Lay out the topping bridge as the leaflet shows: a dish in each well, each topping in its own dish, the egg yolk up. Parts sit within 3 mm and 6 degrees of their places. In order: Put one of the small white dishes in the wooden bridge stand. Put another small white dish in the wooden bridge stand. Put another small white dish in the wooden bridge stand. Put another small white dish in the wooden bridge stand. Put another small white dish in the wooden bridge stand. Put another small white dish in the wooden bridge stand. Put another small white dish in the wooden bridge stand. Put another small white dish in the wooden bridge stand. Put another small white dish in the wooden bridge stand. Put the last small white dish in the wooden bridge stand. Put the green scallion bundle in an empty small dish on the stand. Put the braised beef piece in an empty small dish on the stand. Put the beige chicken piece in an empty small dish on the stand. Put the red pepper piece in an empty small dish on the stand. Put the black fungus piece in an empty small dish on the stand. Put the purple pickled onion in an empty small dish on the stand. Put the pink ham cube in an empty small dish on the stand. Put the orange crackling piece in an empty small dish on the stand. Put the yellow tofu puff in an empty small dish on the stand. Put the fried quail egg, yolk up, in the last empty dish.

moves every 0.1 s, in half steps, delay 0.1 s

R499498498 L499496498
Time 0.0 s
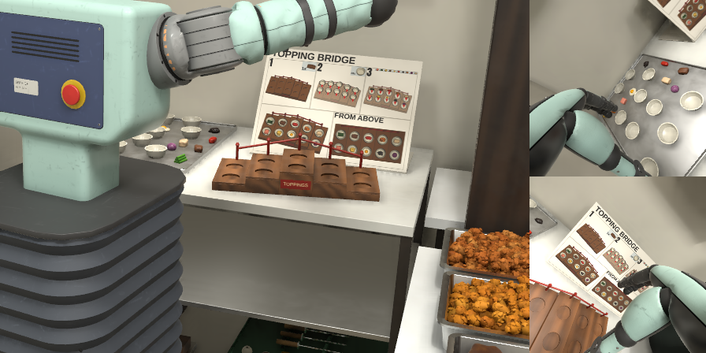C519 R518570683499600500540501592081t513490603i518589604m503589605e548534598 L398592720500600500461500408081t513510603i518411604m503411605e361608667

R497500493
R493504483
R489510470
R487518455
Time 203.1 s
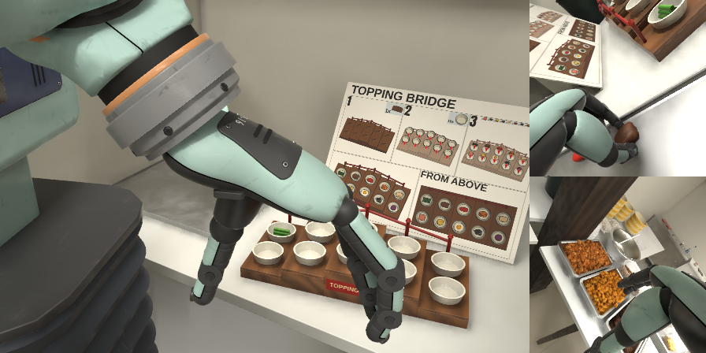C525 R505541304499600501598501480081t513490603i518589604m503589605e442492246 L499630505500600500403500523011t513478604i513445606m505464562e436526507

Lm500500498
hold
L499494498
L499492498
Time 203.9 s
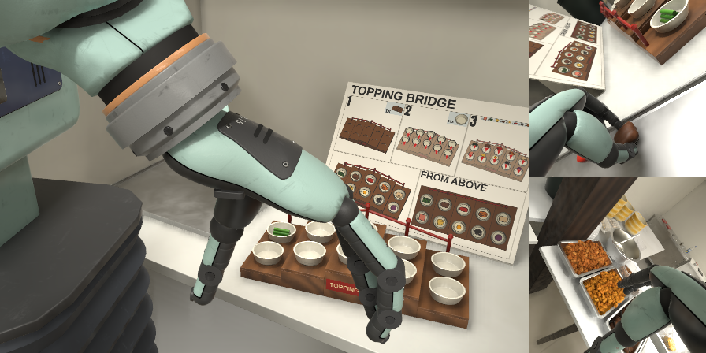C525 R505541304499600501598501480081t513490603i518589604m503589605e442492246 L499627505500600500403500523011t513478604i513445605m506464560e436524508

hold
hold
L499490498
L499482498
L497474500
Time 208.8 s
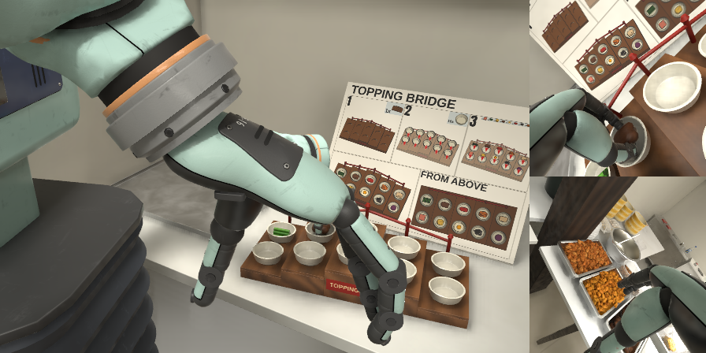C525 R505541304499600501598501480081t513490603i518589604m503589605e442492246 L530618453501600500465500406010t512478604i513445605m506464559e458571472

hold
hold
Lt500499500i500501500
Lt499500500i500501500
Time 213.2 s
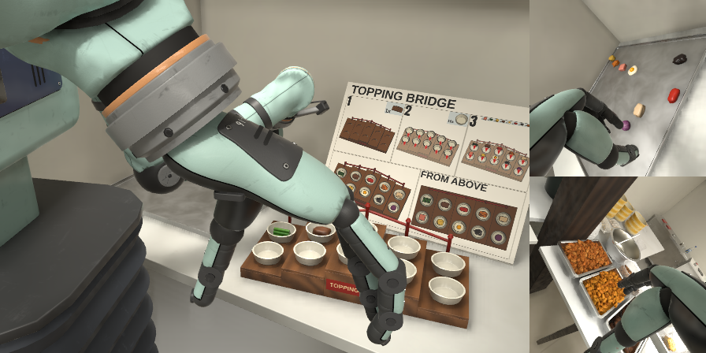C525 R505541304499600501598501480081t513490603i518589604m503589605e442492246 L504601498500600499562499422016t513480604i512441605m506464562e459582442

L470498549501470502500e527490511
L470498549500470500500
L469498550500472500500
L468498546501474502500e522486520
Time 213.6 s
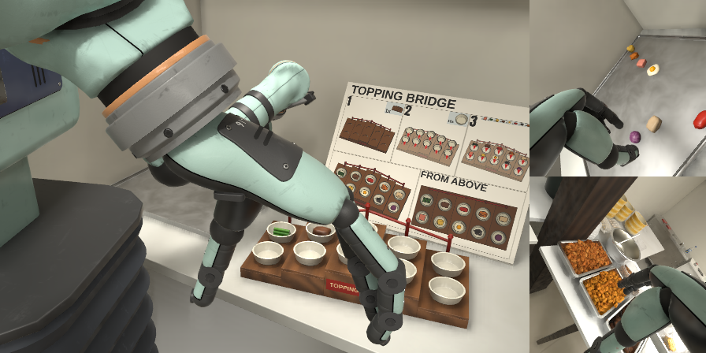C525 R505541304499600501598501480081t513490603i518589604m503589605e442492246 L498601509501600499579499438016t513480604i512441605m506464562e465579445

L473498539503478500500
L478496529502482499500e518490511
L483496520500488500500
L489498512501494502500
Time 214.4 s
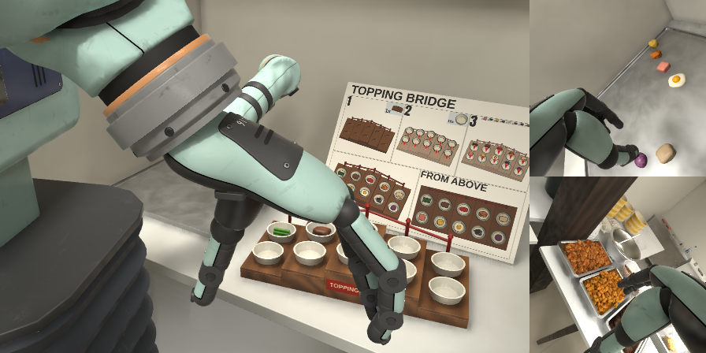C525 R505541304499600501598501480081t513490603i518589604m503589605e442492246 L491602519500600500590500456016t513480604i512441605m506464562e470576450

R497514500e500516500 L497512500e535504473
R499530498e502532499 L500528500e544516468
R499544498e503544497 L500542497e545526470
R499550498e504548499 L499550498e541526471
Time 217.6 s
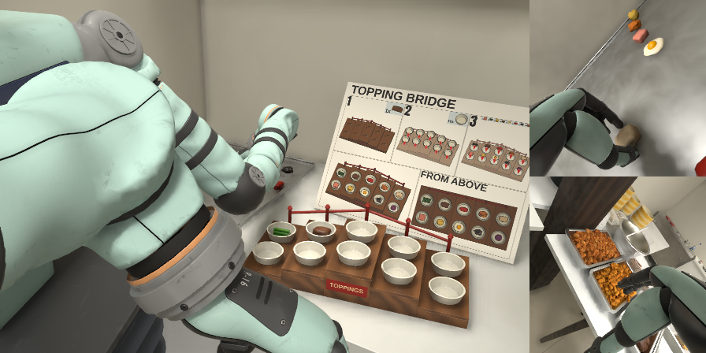C525 R505563304499600501598501480081t513490603i518589604m503589605e443515245 L491629519500600500590500455015t513480604i513442605m506464562e491589437

Lt500496500i500504500
Lt500496500i500504500
Li500504500
Lt500499499i501502499
Lm500500499
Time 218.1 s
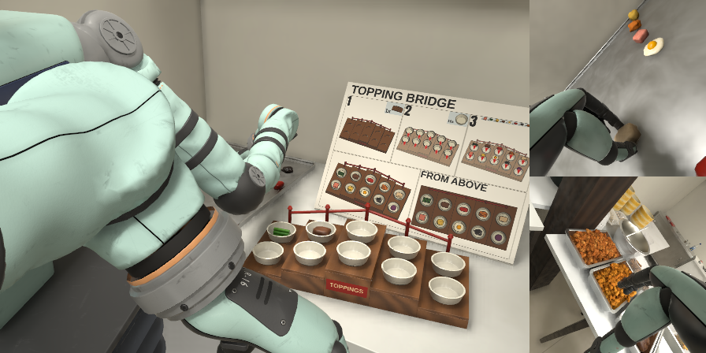C525 R505563304499600501598501480081t513490603i518589604m503589605e443515245 L491629519500600500590500455009t513476605i512445606m506464562e491589437

Lm500500498
Lt500497500i500502500
hold
L497496500
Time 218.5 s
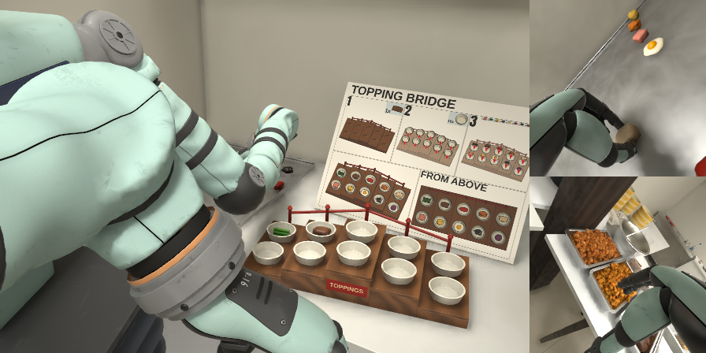C525 R505563304499600501598501480081t513490603i518589604m503589605e443515245 L491629519500600500590500455009t513477604i513445605m506464560e491589437

L497492500
L498486501
L498482501i500503499m500499499
L499484498
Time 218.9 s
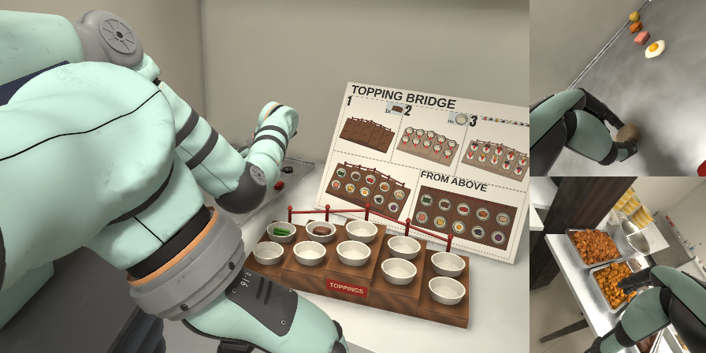C525 R505563304499600501598501480081t513490603i518589604m503589605e443515245 L491627520500600500590500455009t513476605i513445605m506464560e492589437

L499492498
hold
hold
L497492500
L497484500
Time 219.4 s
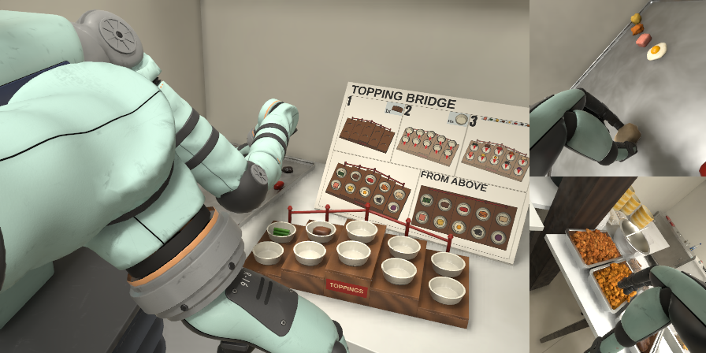C525 R505563304499600501598501480081t513490603i518589604m503589605e443515245 L491626519500600500590500455009t513476605i513445605m506463559e492588437

L498474501
L500466500
L500458497
L502452496500502500500
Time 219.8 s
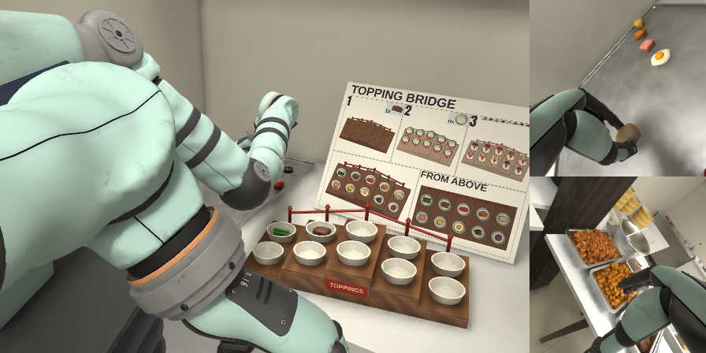C525 R505563304499600501598501480081t513490603i518589604m503589605e443515245 L491621519500600500590500455009t513476605i513445605m506463559e494587437

L511450488500506500500
L522448479500512500500
L535450467500520500500
L546452458500524500500
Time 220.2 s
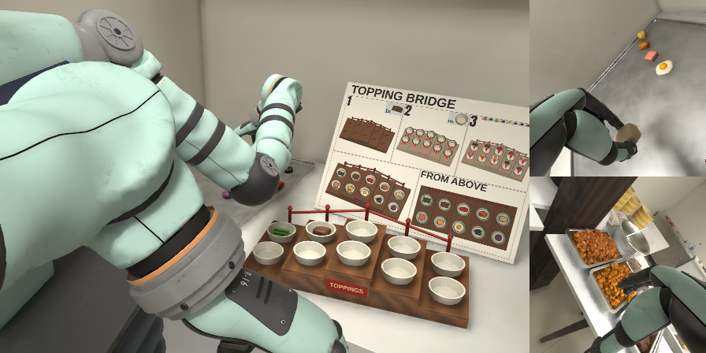C525 R505563304499600501598501480081t513490603i518589604m503589605e443515245 L494611517500600500587500451009t513476605i513445605m506463559e498584434

L551456455500528500500
L554462452498530501500
L554470452498530501500
L556476452500530500500
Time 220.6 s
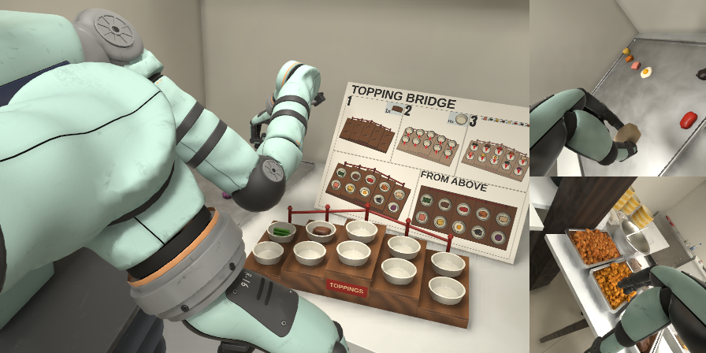C525 R505563304499600501598501480081t513490603i518589604m503589605e443515245 L505601507500600500575500433009t513476605i513445605m506463559e500581424

L558482454499530498500e493498464
L558486454499530498500e487506472
L559492452500530500500e483514480
L562496450500532500500e480518488
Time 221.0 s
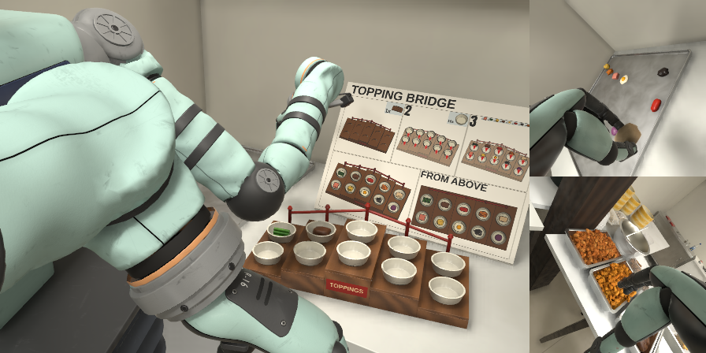C525 R505563304499600501598501480081t513490603i518589604m503589605e443515245 L519597496500600500557500418009t513476605i513445605m506463559e498581416

L562500450499532498500e479520497
L562500450499530498500e481520506
L564500449499530498500e486516512
L567500449499530498500e492512515
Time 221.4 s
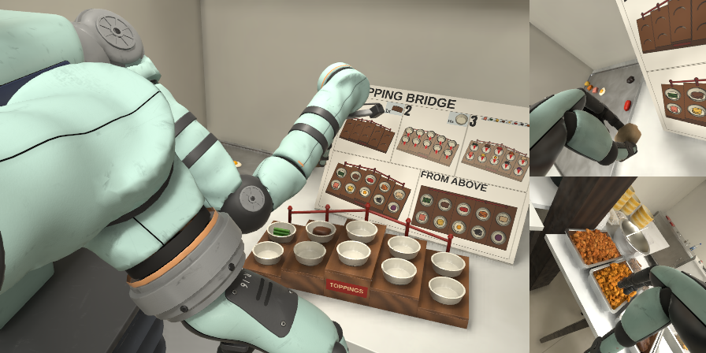C525 R505564304499600501598501480081t513490603i518589604m503589605e443515245 L533597484500600501536501407009t513476605i513445605m506463559e493585415

L565498447497528500500e497506515
L563498444497526500500
L563496444499526498500e507496505
L562498443499526498500
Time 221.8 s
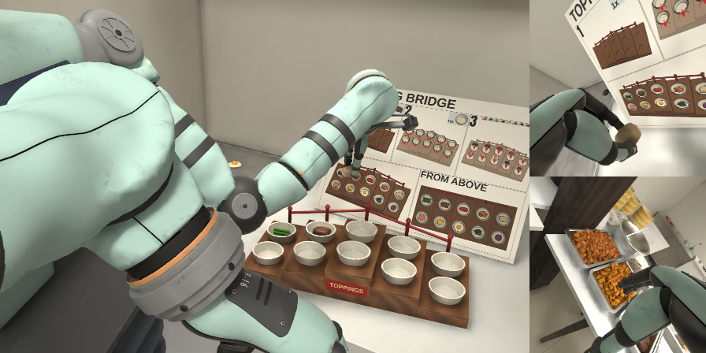C525 R505563304499600501598501480081t513490603i518589604m503589605e443515245 L548597472499600500514501401009t513476605i513446605m506463559e493586416

L559500442499526498500
L557498441497526497500
L557500441497524497500
L556506439499522498500e516484500
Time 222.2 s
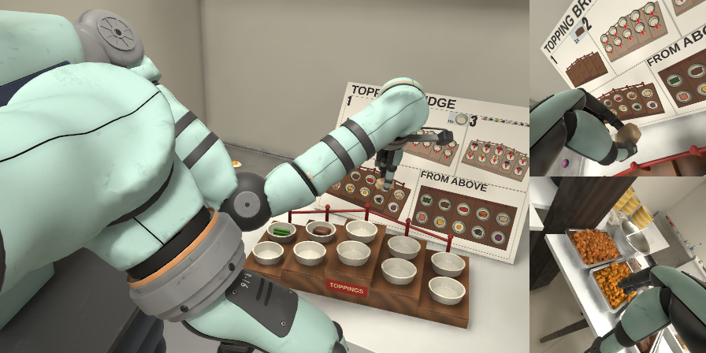C525 R505563304499600501598501480081t513490603i518589604m503589605e443515245 L562597458500600500494500400009t513476605i513446605m506463559e495584415

L555508438499522498500
L552512440499522498500
L550516439499522498500
L546520440499520498500
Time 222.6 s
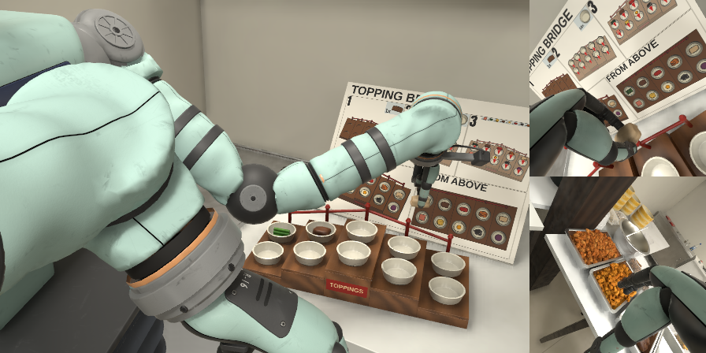C525 R505563304499600501598501480081t513490603i518589604m503589605e443515245 L575600444499600500477500403009t513476605i513446605m506463559e499580414

L537530451499516498500
L527540464497510497500
L514544483497506497500
L502546499
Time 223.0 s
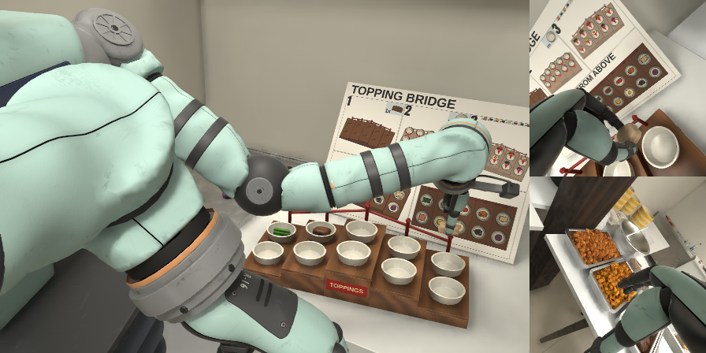C525 R505564304499600501598501480081t513490603i518589604m503589605e443515245 L584607432500600500466500406009t513476605i513446605m506463559e501576414

L498540504
L498532504
L498522504
L497512503
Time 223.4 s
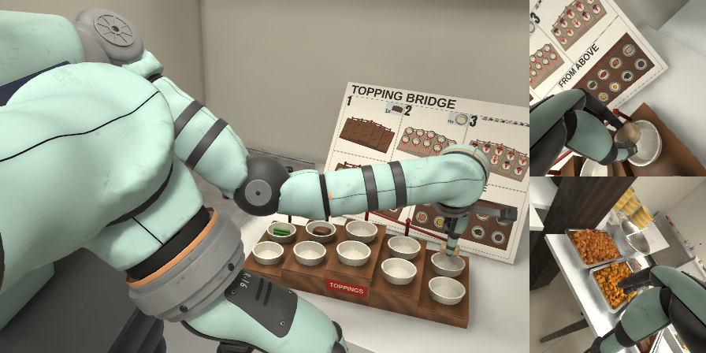C525 R505563304499600501598501480081t513490603i518589604m503589605e443515245 L584616432500600500464500407009t513476605i513446605m506463559e501578415

L498506501
L498500501
hold
hold
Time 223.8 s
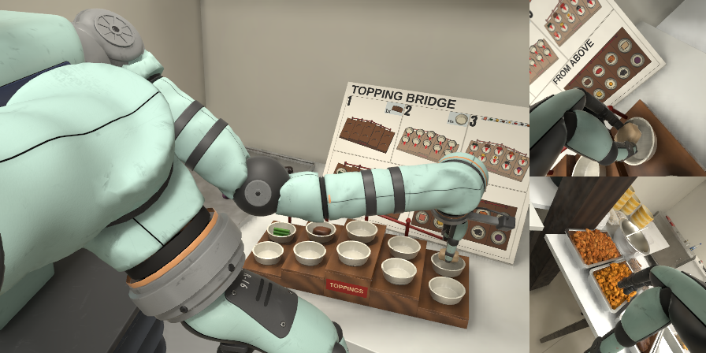C525 R505564304499600501598501480081t513490603i518589604m503589605e443515245 L584619432500600500464500407009t513476605i513446605m506463559e501578416

hold
hold
L497496503
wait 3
L498502501
L498510501
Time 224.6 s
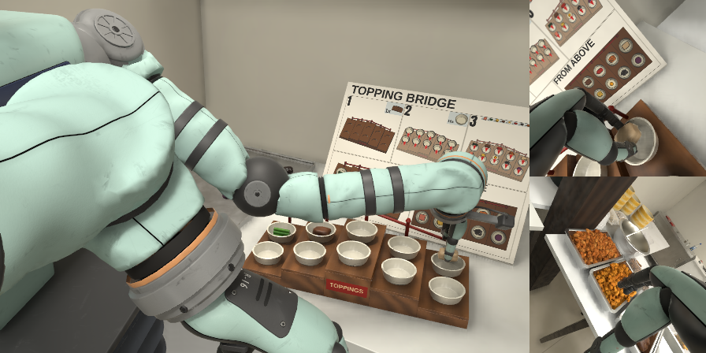C525 R505563304499600501598501480081t513490603i518589604m503589605e443515245 L584619432500600500464500407009t513476605i513446605m506463559e500578416

L498512501
L497512500
L497510500
L498506501
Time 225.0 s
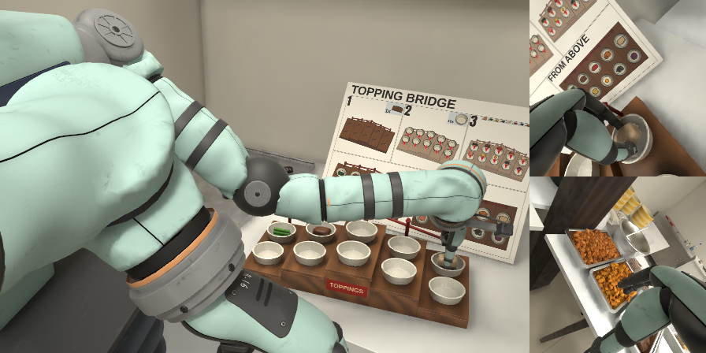C525 R505564304499600501598501480081t513490603i518589604m503589605e443515245 L584622432500600500464500407009t513476605i513446605m506463559e500578416

hold
L497498503
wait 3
L498498501t500498500i500501500
Lt501500500i500501500
Lt500501500i500499500
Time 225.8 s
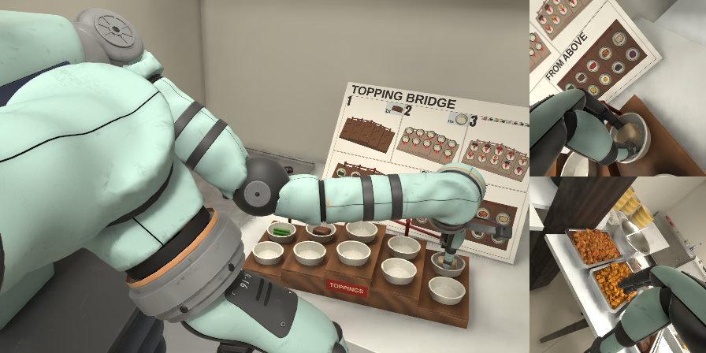C525 R505563304499600501598501480081t513490603i518589604m503589605e443515245 L584623432500600500464500407010t513476605i513445605m506463559e500578417

Lt500502500i500498500
Lt500502500
hold
Lt500502500m500500501
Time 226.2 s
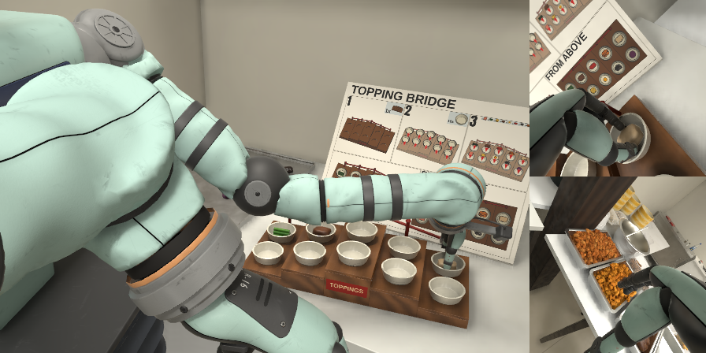C525 R505563304499600501598501480081t513490603i518589604m503589605e443515245 L584623432500600500464500407012t513478605i513444605m506463559e501578417

Lt500501500i500499500m500500502
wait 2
L497490500
L497482500
L497474503m500500501
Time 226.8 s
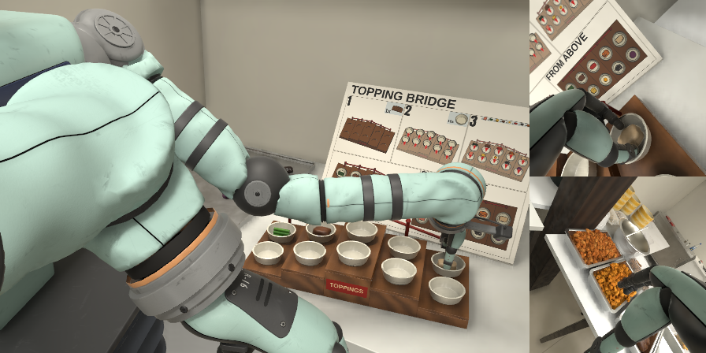C525 R505564304499600501598501480081t513490603i518589604m503589605e443515245 L584622432500600500464500407014t513479605i513442605m506463561e500578417

L497466503
L495458504500498500500
L491452511500496500500
L479452531500492500500
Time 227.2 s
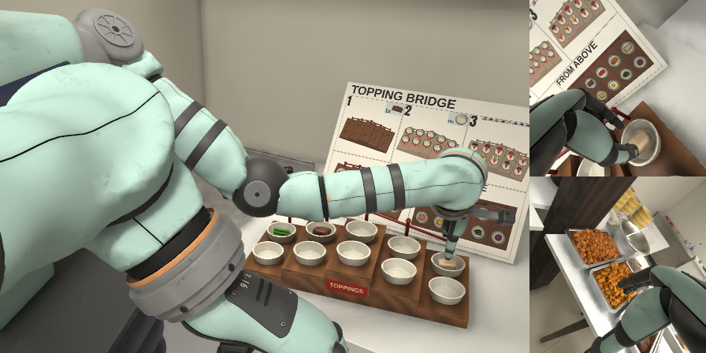C525 R505564304499600501598501480081t513490603i518589604m503589605e443515245 L584615432500600500465500406014t513479605i513442605m506463562e500578415

L465454551500486497500e488514508
L456460563500480497500
L452466570499478498500
L450472571500476497500
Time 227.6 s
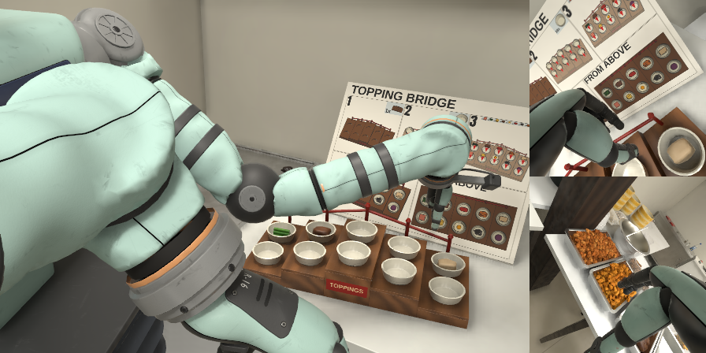C525 R505563304499600501598501480081t513490603i518589604m503589605e443515245 L577606442502600499475500403014t513479605i513442605m506463562e498581415

L450478571500474497500
L450484571500474497500
L447488571500474497500
L443490569500472497500
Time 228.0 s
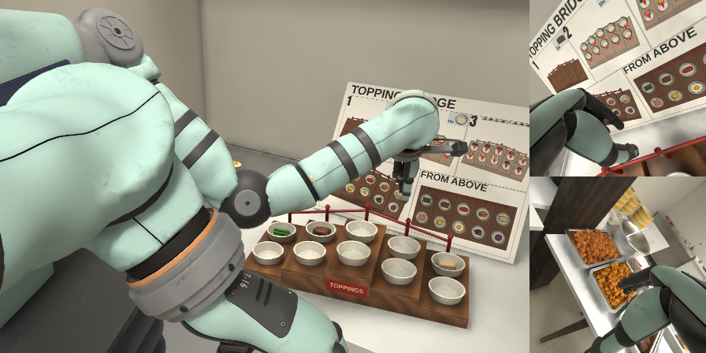C525 R505564304499600501598501480081t513490603i518589604m503589605e443515245 L567601457506600499493499400014t513479605i513442605m506463562e495584417

L443492569502472499500e493516519
L443494566502472499500
L445498565502472496500
L446498564502472496500
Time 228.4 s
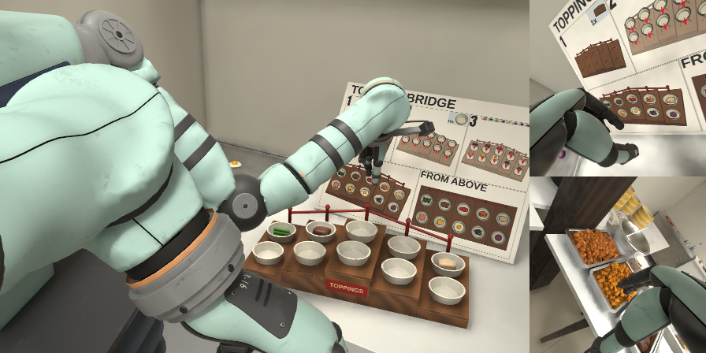C525 R505564304499600501598501480081t513490603i518589604m503589605e443515245 L555599472508600500514499401014t513479605i513442605m506463562e493588420

L445498562503472497500
L445498559503472497500
L447498558502472496500e495506525
L448498557502472496500
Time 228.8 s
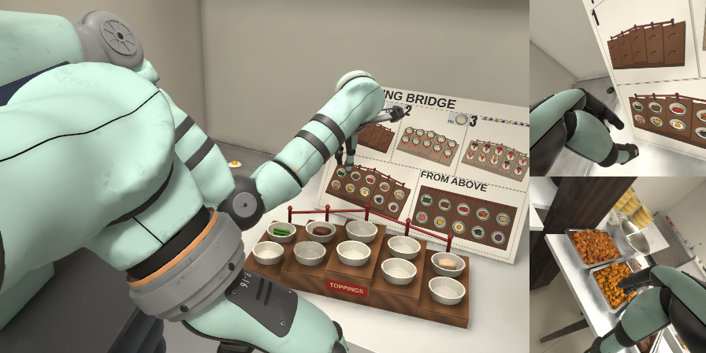C525 R505563304499600501598501480081t513490603i518589604m503589605e443515245 L543600486511599504535500406014t513479605i513442605m506463562e491590424

L452498554503474497500
L453498553502474499500
L452498554503472497500
L453500556503472497500
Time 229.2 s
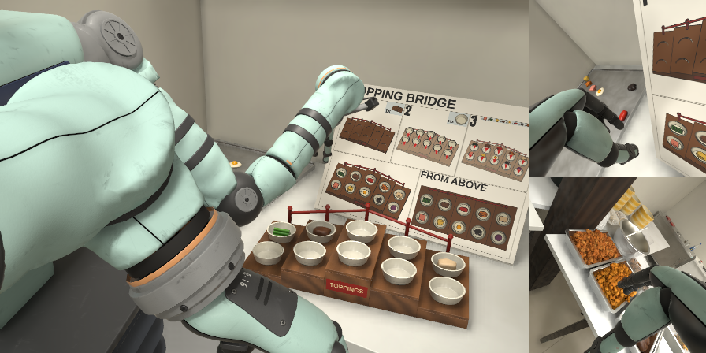C525 R505563304499600501598501480081t513490603i518589604m503589605e443515245 L532600498513599507554499416014t513479605i513442605m506463562e491590429

L453502556503474497500
L453508556503474497500e493504535
L454516557503472497500
L454526557503472497500
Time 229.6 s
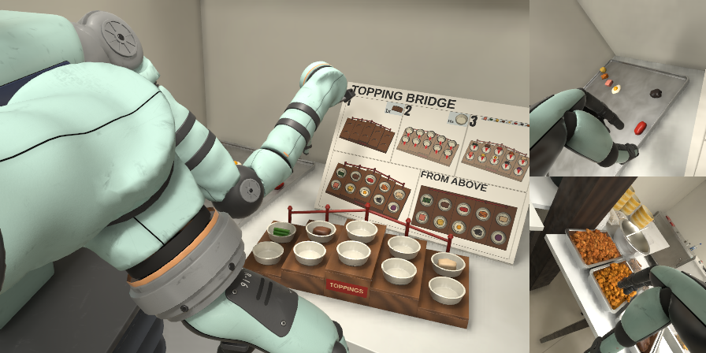C525 R505563304499600501598501480081t513490603i518589604m503589605e443515245 L522601511513598512570499429014t513479605i513442605m506463562e490590436

L455534552505476496500
L464542538504482499500
L475546523503488500500
L488546510502494499500
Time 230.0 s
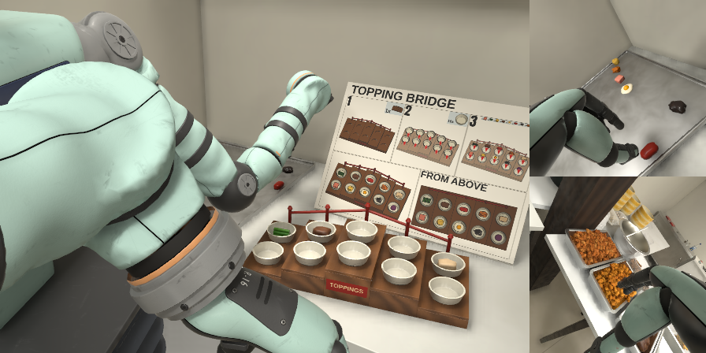C525 R505563304499600501598501480081t513490603i518589604m503589605e443515245 L513609522512598516582500443014t513479605i513442605m506463562e487592443

L494546502e478514505
L497538500
L499530498
L500522500
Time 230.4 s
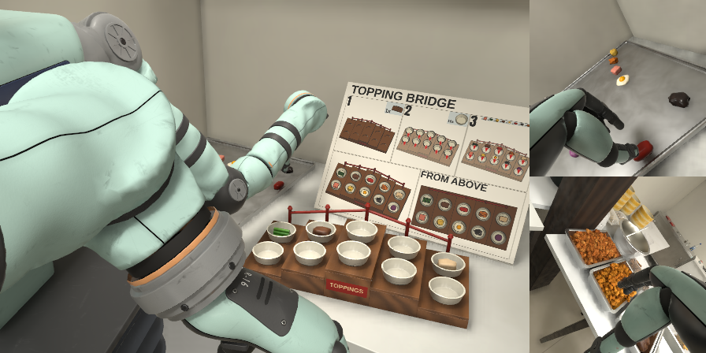C525 R505563304499600501598501480081t513490603i518589604m503589605e443515245 L511620524511598517584500445014t513479605i513442605m506463562e483594444

L498514501
L497506500
hold
hold
